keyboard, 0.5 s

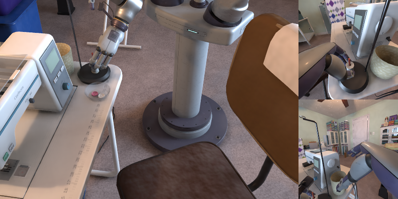R -279 519 1082, -20 61 -77, -88 -45 -12, 106, tips 16 -12 136, 28 115 137, 6 116 138, -18 116 134. L -212 688 930, -51 86 3, 10 3 99, 25, tips 17 -29 137, 24 -71 138, 6 -69 138, -13 -64 134. Camera 753, -1 69 72, 100 1 0

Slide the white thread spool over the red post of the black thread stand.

L> d6 r8 z25 thumb 0 15 0 index 1 -14 0 middle 0 -16 0 ring -2 -20 0
